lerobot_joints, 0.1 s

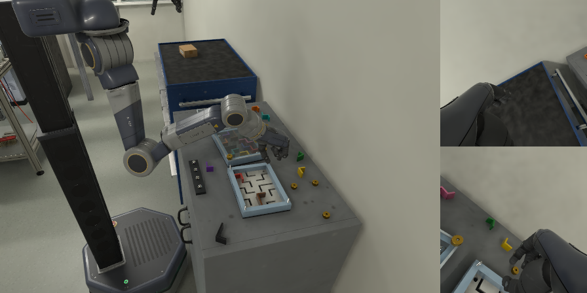R joints 71 23 -38 100 26 -75 -16, 467 -445 90, 11 -5 -99, 97 -20 12, 11, tips 15 29 124, 15 65 126, 7 43 74, -10 41 64, -22 40 57. L joints 79 94 -46 114 90 -98 34, 399 310 383, 0 0 -100, -100 0 0, 96, tips 15 12 123, 21 -106 124, 4 -106 125, -13 -107 122, -28 -104 102. Torso joints 690. Base. Camera 17 -979 643, 36 72 -60, 90 -44 0
{"right_j1.pos": 71.4, "right_j2.pos": 22.5, "right_j3.pos": -37.8, "right_j4.pos": 100.2, "right_j5.pos": 26.2, "right_j6.pos": -74.9, "right_j7.pos": -16.3, "right_grip.pos": 11, "right_thumb_x.pos": 14.9, "right_thumb_y.pos": 28.7, "right_thumb_z.pos": 124.2, "right_index_x.pos": 15.4, "right_index_y.pos": 65.1, "right_index_z.pos": 125.7, "right_middle_x.pos": 6.7, "right_middle_y.pos": 43.5, "right_middle_z.pos": 73.5, "right_ring_x.pos": -10.3, "right_ring_y.pos": 41.1, "right_ring_z.pos": 64.0, "right_little_x.pos": -21.7, "right_little_y.pos": 39.9, "right_little_z.pos": 57.3, "left_j1.pos": 79.4, "left_j2.pos": 93.6, "left_j3.pos": -46.3, "left_j4.pos": 113.7, "left_j5.pos": 89.7, "left_j6.pos": -98.2, "left_j7.pos": 34.0, "left_grip.pos": 100, "left_thumb_x.pos": 15.0, "left_thumb_y.pos": 12.0, "left_thumb_z.pos": 123.1, "left_index_x.pos": 21.1, "left_index_y.pos": -105.7, "left_index_z.pos": 124.2, "left_middle_x.pos": 4.0, "left_middle_y.pos": -106.2, "left_middle_z.pos": 125.3, "left_ring_x.pos": -12.5, "left_ring_y.pos": -106.9, "left_ring_z.pos": 121.5, "left_little_x.pos": -28.2, "left_little_y.pos": -104.4, "left_little_z.pos": 102.2, "t1.pos": 690.2, "forward.pos": 0.0, "left.pos": 0.0, "turn_left.pos": 0.0}

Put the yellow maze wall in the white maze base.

{"right_j1.pos": 65.1, "right_j2.pos": 30.0, "right_j3.pos": -36.8, "right_j4.pos": 90.8, "right_j5.pos": 26.7, "right_j6.pos": -71.0, "right_j7.pos": -10.8, "right_grip.pos": 11, "right_thumb_x.pos": 14.8, "right_thumb_y.pos": 28.8, "right_thumb_z.pos": 124.2, "right_index_x.pos": 15.4, "right_index_y.pos": 65.1, "right_index_z.pos": 125.7, "right_middle_x.pos": 6.7, "right_middle_y.pos": 43.5, "right_middle_z.pos": 73.9, "right_ring_x.pos": -10.3, "right_ring_y.pos": 41.1, "right_ring_z.pos": 65.4, "right_little_x.pos": -21.7, "right_little_y.pos": 39.8, "right_little_z.pos": 58.9, "left_j1.pos": 79.4, "left_j2.pos": 93.6, "left_j3.pos": -46.3, "left_j4.pos": 113.7, "left_j5.pos": 89.8, "left_j6.pos": -98.2, "left_j7.pos": 34.0, "left_grip.pos": 100, "left_thumb_x.pos": 15.0, "left_thumb_y.pos": 12.0, "left_thumb_z.pos": 123.1, "left_index_x.pos": 21.1, "left_index_y.pos": -105.6, "left_index_z.pos": 124.2, "left_middle_x.pos": 4.0, "left_middle_y.pos": -106.2, "left_middle_z.pos": 125.3, "left_ring_x.pos": -12.6, "left_ring_y.pos": -106.9, "left_ring_z.pos": 121.5, "left_little_x.pos": -28.2, "left_little_y.pos": -104.4, "left_little_z.pos": 102.2, "t1.pos": 690.2, "forward.pos": -0.1, "left.pos": 0.1, "turn_left.pos": 0.0}
